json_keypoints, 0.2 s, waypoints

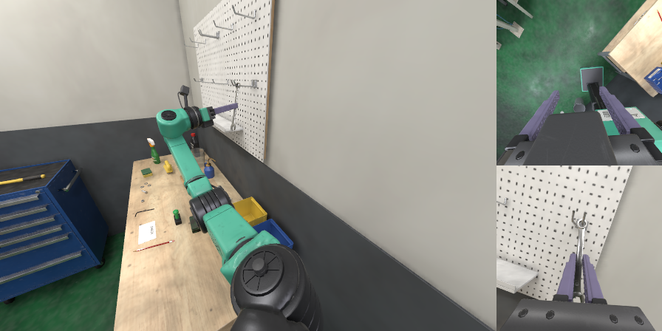R 308 -688 605, -58 -81 12, -78 59 20, 13. L 387 197 608, 0 0 -100, 0 -100 0, 80. Camera 79 -90 702, 24 -85 -47, -96 -27 0
{"right": {"points": [377.6, -591.3, 590.2, 321.0, -697.7, 601.9, 295.5, -678.5, 608.4]}, "left": {"points": [386.8, 196.5, 728.2, 386.6, 146.6, 608.2, 386.6, 246.6, 608.3]}}

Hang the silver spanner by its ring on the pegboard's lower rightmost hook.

{"right": {"points": [370.4, -606.7, 570.0, 308.9, -706.2, 598.8, 293.5, -693.8, 601.9]}, "left": {"points": [386.3, 196.9, 728.3, 386.2, 146.9, 608.2, 386.2, 246.9, 608.3]}}
